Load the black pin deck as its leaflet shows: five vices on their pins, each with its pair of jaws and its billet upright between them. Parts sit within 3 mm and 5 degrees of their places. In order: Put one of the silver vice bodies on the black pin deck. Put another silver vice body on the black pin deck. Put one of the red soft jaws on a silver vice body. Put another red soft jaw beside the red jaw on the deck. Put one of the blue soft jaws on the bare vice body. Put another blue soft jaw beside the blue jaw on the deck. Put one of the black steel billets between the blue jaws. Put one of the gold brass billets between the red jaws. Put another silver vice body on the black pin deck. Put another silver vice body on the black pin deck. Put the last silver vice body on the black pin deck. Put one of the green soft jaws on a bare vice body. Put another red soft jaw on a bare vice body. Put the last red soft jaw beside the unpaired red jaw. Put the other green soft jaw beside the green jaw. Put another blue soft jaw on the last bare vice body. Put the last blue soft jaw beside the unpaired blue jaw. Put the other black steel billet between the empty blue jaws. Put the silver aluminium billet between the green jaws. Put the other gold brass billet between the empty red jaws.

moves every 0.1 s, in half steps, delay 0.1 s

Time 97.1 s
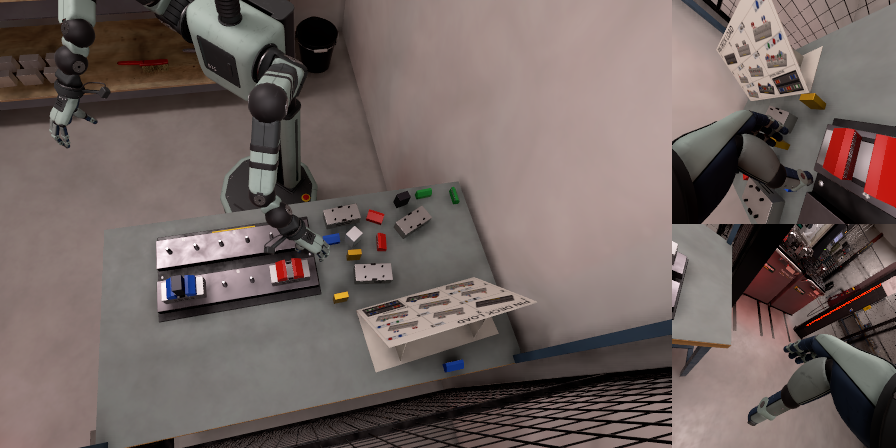C566 R335739418500600500444500417081t513490603i518589604m503590605r489590602e351661503 L502781349500600501404500528059t513496605i518425606m503425606r489425603e473680402

L609514531498464501500
L604524529498466501500
L594534527499470498500
L571546523499478498500
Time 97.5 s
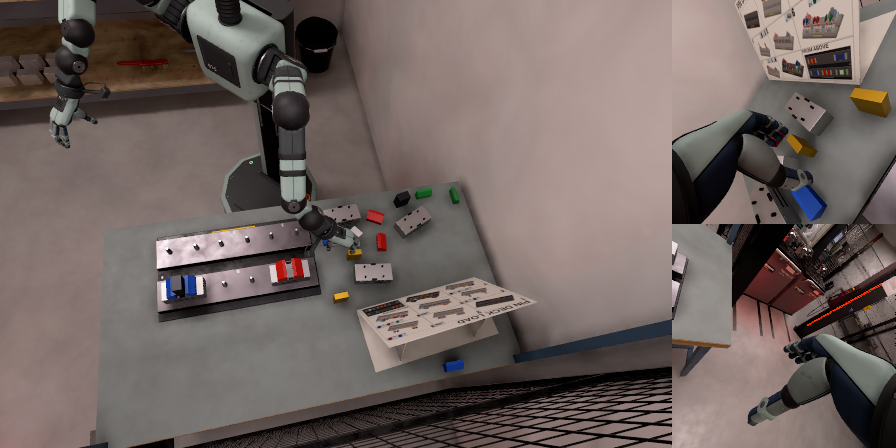C566 R336739418500600500444500417081t513490603i518589604m503590605r489590602e351661503 L524784354499600500400499502059t513496605i518425606m503425606r489425603e486684400

L545550514500486500500
L521540507500492500500
L506526504
L499512503
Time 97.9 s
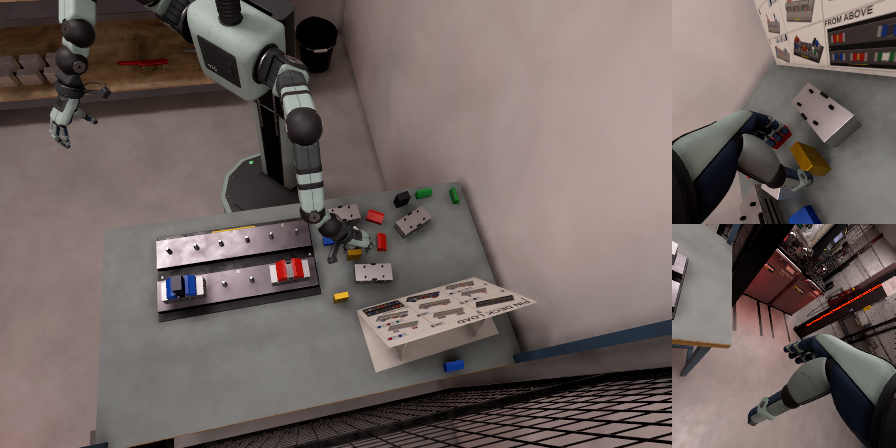C566 R336739418500600500444500417081t513490603i518589604m503590605r489590602e351661503 L536794357500600500401500490059t513496605i518425606m503425606r489425603e492693396

hold
hold
hold
L498504505
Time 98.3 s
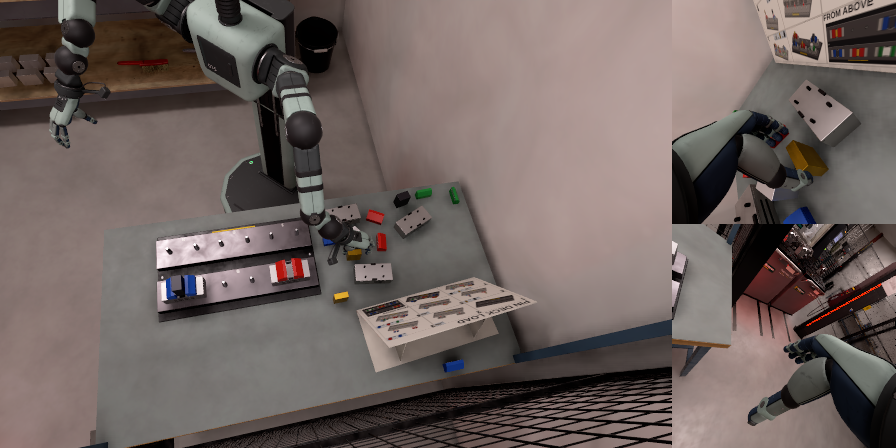C566 R335739418500600500444500417081t513490603i518589604m503590605r489590602e351661503 L536796357500600500401500490059t513496605i518425606m503425606r489425603e492694396

L496512506500498500500
L496522506
L498530505t500498500m500502500r500501500
L500526504t500494500i500504500m501505500r500505500
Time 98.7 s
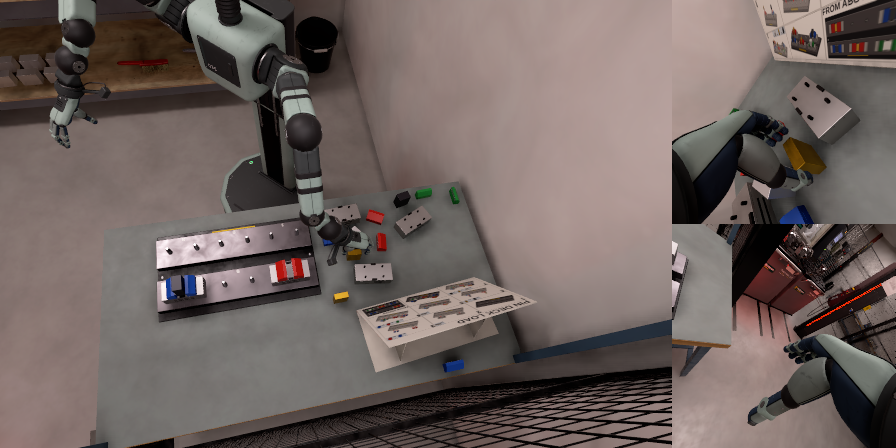C566 R335739418500600500444500417081t513490603i518589604m503590605r489590602e351661503 L535799358500600500401500489059t513496605i518425606m503425606r489425603e492696395

L501516502t500491500i500507500m500508500r500508500
L499506503t500489500i500510500m500510500r500510500
Lt500491500i500511500m500505500r500505500
Lt500501500i500504500m500506500r500505500
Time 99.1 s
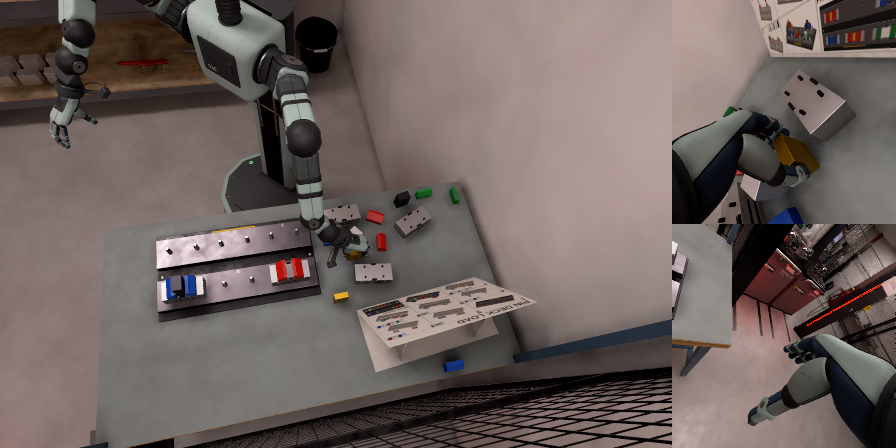C566 R336739418500600500444500417081t513490603i518589604m503590605r489590602e351661503 L535803358500600500401500489044t513489605i518431606m503432606r489432603e492700394

Lt500495499i500503499m500504499r500505500
Lt501478495i499512497m500508497
L499496503t503462487i499520495m501511496
L499486503t504459484i499522494m501513496
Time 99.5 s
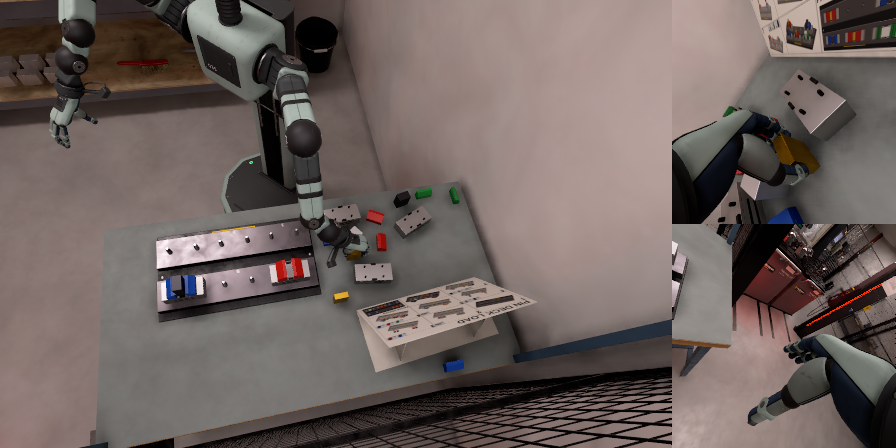C566 R336739418500600500444500417081t513490603i518589604m503590605r489590602e351661503 L535803358500600500401500489040t513488604i518435605m503435606r489438603e492700394

L499472503t504459484i500524494m501515496r500502500
L491450500497508499500i500525493r500503500
L479432497494520501500t504463486i500524494
L457428490491536504500t503468489i499521495m500514496
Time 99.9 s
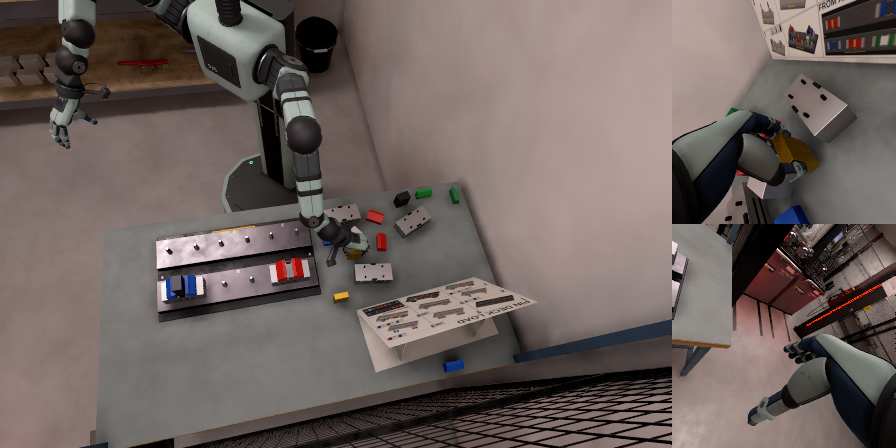C566 R336739418500600500444500417081t513490603i518589604m503590605r489590602e351661503 L535799357500600500400500491038t513485604i518435605m504434606r489441603e492696395

L440436483489550505500t503474492i498517496m499512497
L432450480490558507500t502478494i498515497m499510497
L431460478491558509500t502481496i499513498m500510498
L433466477491558509500t501482496i500512498m501509498
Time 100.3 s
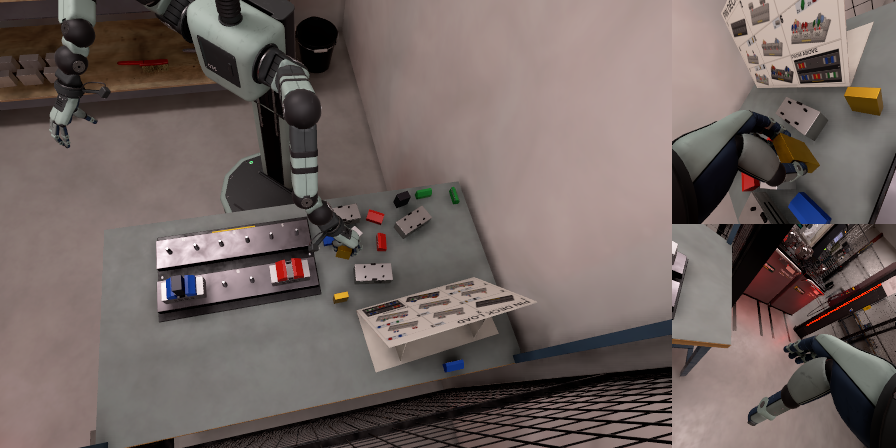C566 R335739419500600500444500417081t513490603i518589604m503590605r489590602e351661503 L523786353494600494403496524038t513486604i517435605m503435606r489442603e491681403

L435466477492558511500t501483497i500511498m501508498
L433464477493558512500
L433464477493558512500t501478495i500513498m500509498
L433464477495558512500t502472492i500516496m500511497
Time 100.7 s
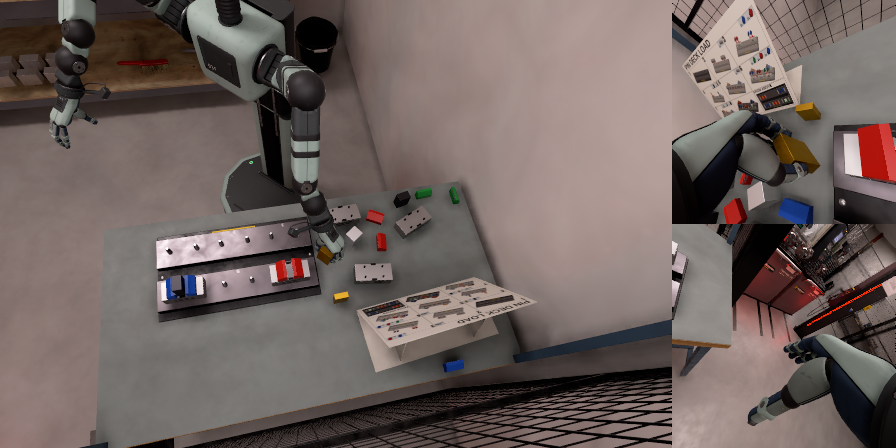C566 R336739418500600500444500417081t513490603i518589604m503590605r489590602e351661503 L509780348484598493422491562039t513487604i517435605m503435606r489442603e493673409

L433464477497558513500t502469491i500518496
L435466477497556513500m500512497
L440468478499554512500
L449476483501544511500t503470491
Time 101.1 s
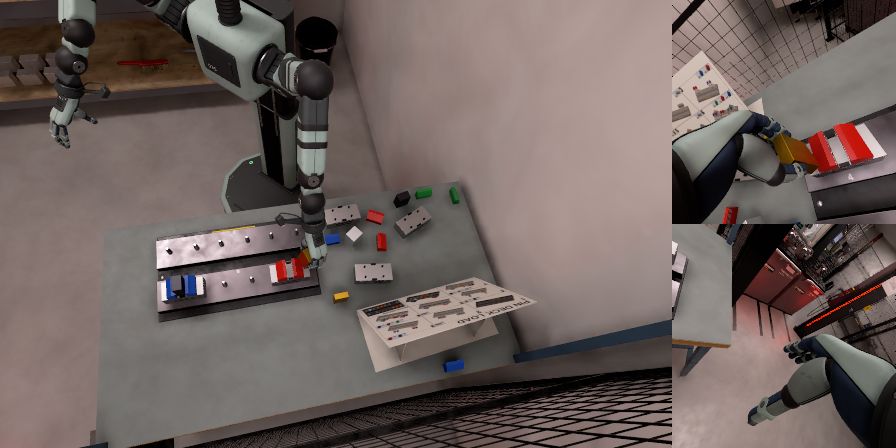C566 R335739418500600500444500417081t513490603i518589604m503590605r489590602e351661503 L495774343473596500455488588038t512486604i518436605m503435606r489442603e498671413

L461484488500534509500t503472492i499516496m501511497
L475498495501522506500t503474493i499515497
L488506499t503476494m500510497
L496506502500502500500i500514497
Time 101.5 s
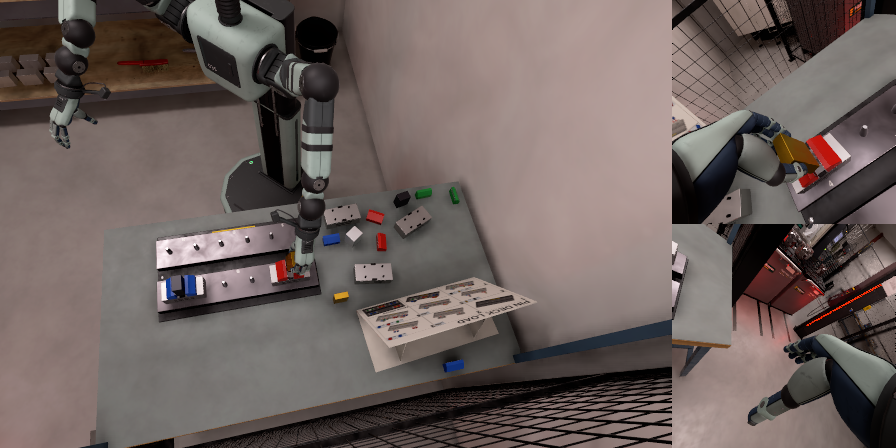C566 R336739418500600500444500417081t513490603i518589604m503590605r489590602e351661503 L486772339469595508480485597038t512486604i518435605m503435606r489442603e500673412

Lt502477494
hold
Lt502477495m501509498
hold
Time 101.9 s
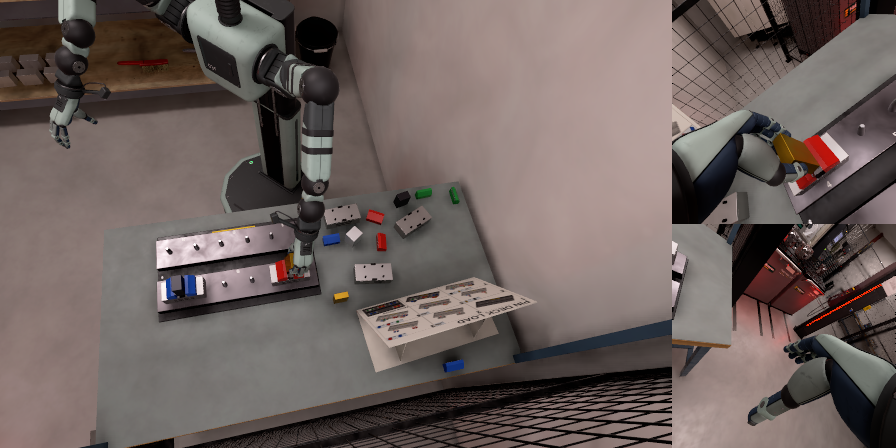C566 R335739418500600500444500417081t513490603i518589604m503590605r489590602e351661503 L486773339469595509481484597038t513486604i518435605m503435606r489442603e500674411

hold
hold
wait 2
Lt502476494m500510498
hold
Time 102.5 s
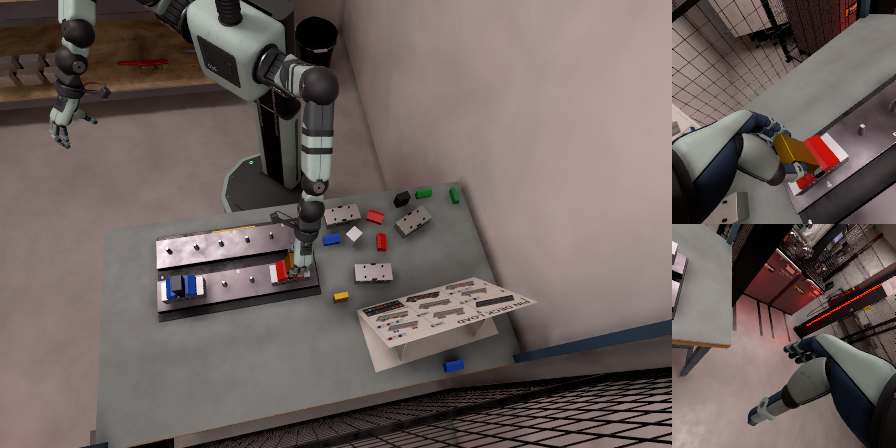C566 R335739418500600500444500417081t513490603i518589604m503590605r489590602e351661503 L486773339469595509481485597039t513486605i518435605m503435606r489442603e500674411

L499498503501500502500
L496502500504500500500t502475493i499515497m500510497
L497504499504498500500
L501504502
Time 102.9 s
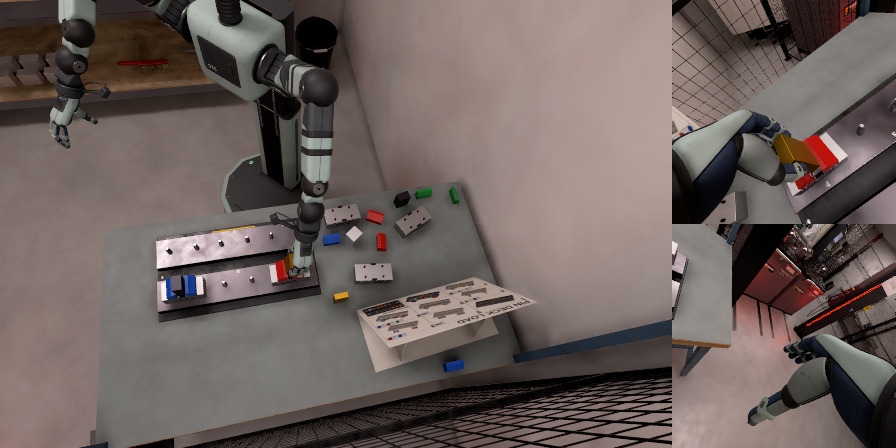C566 R336739418500600500444500417081t513490603i518589604m503590605r489590602e351661503 L485774339468594511481482597038t513486605i518435605m503435606r489442603e500674410

L504506504
L507506505500500500500
L507506505
L506508504
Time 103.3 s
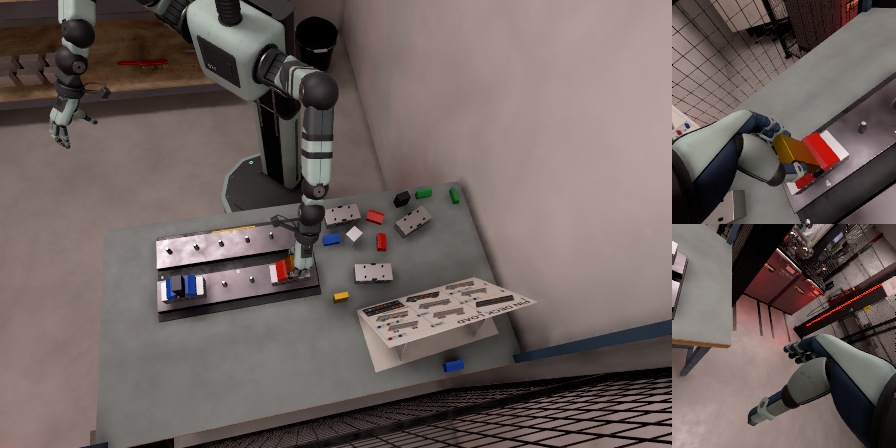C566 R336739418500600500444500417081t513490603i518589604m503590605r489590602e351661503 L486776339468594511480482596038t513486604i517435605m503435606r489442603e500676409

L500510504503502492500
L490510503505504479500
L480510501507506470500
L478514500507506465500
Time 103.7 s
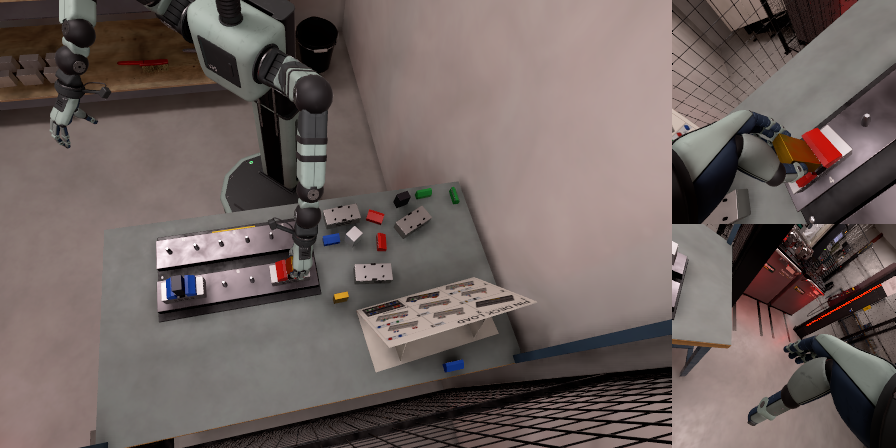C566 R336739418500600500444500417081t513490603i518589604m503590605r489590602e351661503 L486779339477596514481481596038t513486604i517435605m503435606r489442603e496676407

L481514498505504469500
L487512497503502479500
L496508497
L501506497
